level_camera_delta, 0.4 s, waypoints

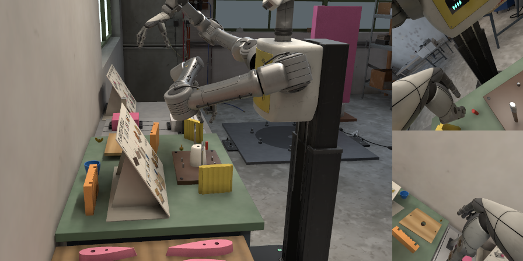R -182 203 1817, 0 100 0, -99 0 -13, 104, tips 9 -10 133, 25 112 135, 7 113 135, -11 113 131. L 53 509 1698, 1 100 -1, -99 1 -13, 12, tips 15 -29 133, 17 -69 135, 7 -47 79, -11 -43 71. Base. Camera 1448, 0 31 95, 100 -1 0

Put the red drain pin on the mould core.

R500500499500500500500 L499562501501501501502t500501501i500497501m500499501r500500500 B500500500
